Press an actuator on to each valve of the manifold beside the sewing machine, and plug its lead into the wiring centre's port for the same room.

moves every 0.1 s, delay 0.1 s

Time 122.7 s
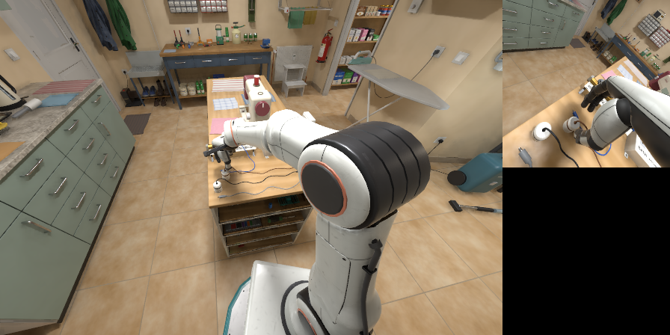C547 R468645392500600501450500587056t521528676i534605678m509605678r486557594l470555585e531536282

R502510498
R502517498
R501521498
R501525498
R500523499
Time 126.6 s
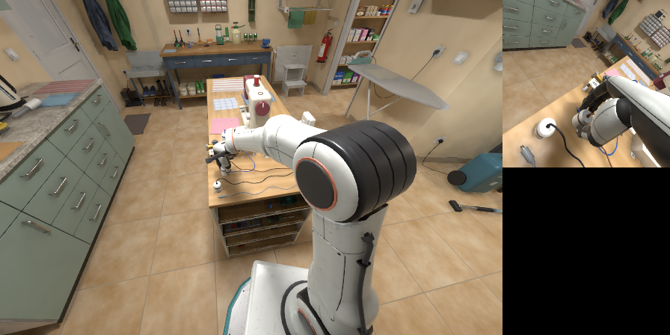C547 R468650391500600501449499586029t521539676i533590678m508589678r486559580l469559573e530536283

R523471505499506500500
R530478508500508500500
R535480509500510500500
R535481509500510500500
R535483510500510499500
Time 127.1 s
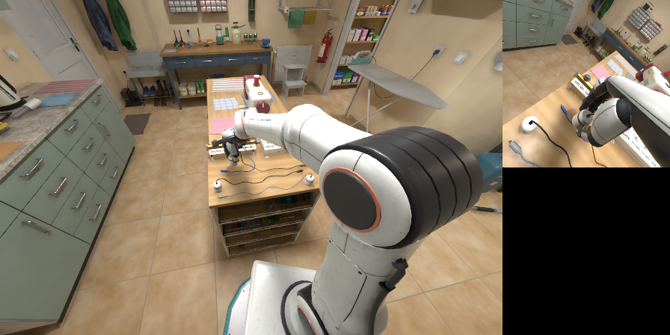C547 R479636394499600500458499591029t521539676i533590678m508589678r486560580l469559572e536533276

R536483510499510499500
R537483510500510499500
R533483514500511499500
R526485520500512499500
R518488528500512499500
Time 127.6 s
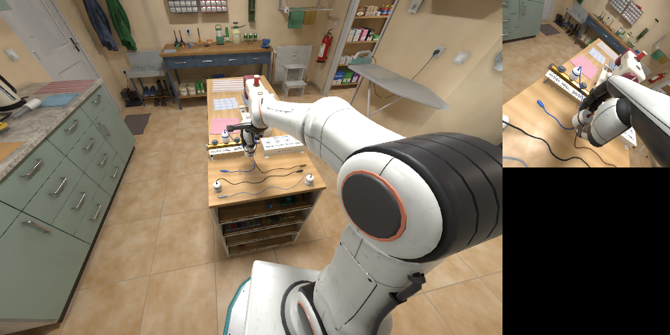C547 R498628399499600500476500597029t521539676i533590678m508589678r486560580l469559572e539532274

R508491533500511499500
R503493536500511498500
R501493538501511499500
R498494538501511499500
R495496536501509499500
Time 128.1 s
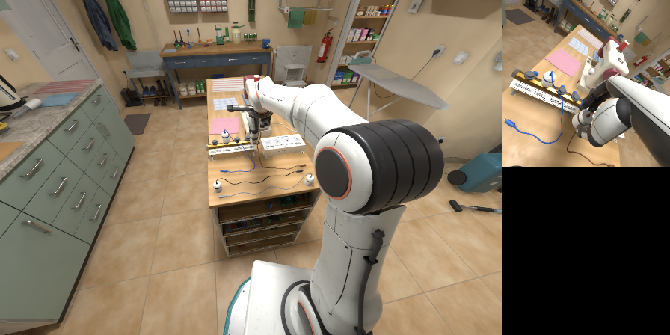C547 R505622419499600499500501600029t521539676i533590678m508589678r486560580l469559572e536537287

R490500535501508499500
R486502536502507500500
R485508533502505500500
R488515524501503500500
R492519515501502500500
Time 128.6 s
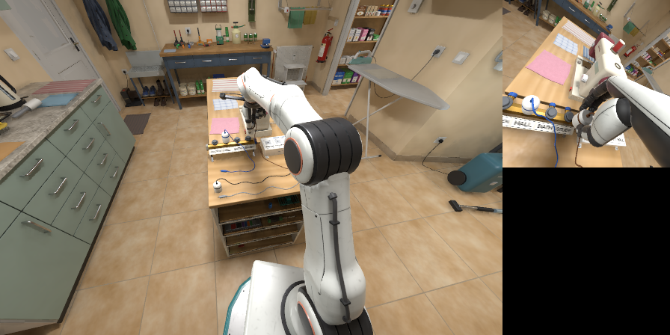C547 R499623438500600499514501599029t521539676i533590678m508589678r486560580l469559572e529548305

R497517506
R499511501
hold
R501500499
R501499499501500500500
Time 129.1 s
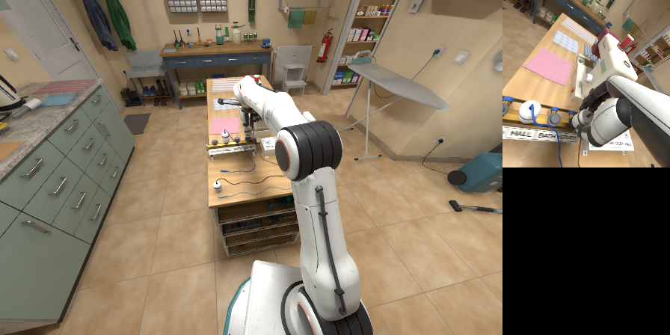C547 R497631442500600499516501599029t521539676i533590678m508589678r486560580l469559572e527552310

hold
hold
R501499499
R500501499
R500503499
R500504499
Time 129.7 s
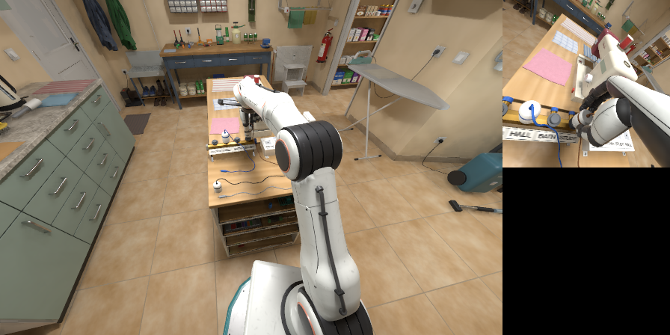C547 R497631442500600500516500599029t521539676i533590678m508589678r486560580l469559572e527552310

R500503499
R500503499t503533489r499501499
R501503499
R501503498
R501502498
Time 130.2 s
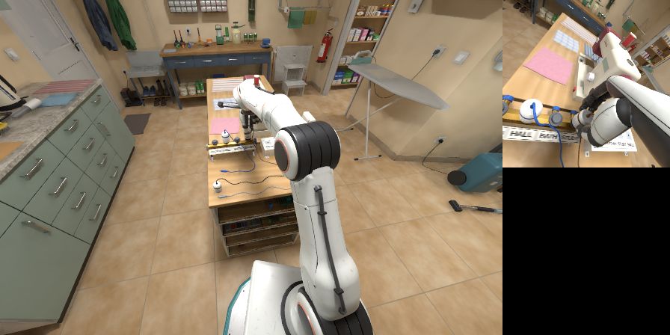C547 R497634442500600500516500599029t521539676i533590678m508589678r485561579l469559572e527553311

R501501499
R501501499
R501501499
R501501498
R500501498
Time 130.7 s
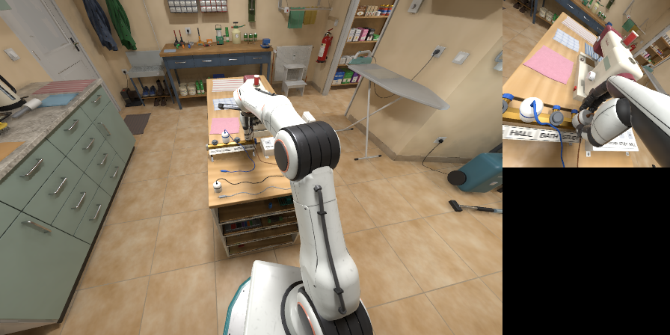C547 R497636442500600500516500599029t521539676i533590678m508589678r485561579l469559572e527553311

R500502498
R501504499500501500500
R501505499
R500505498500500500500
R500507498
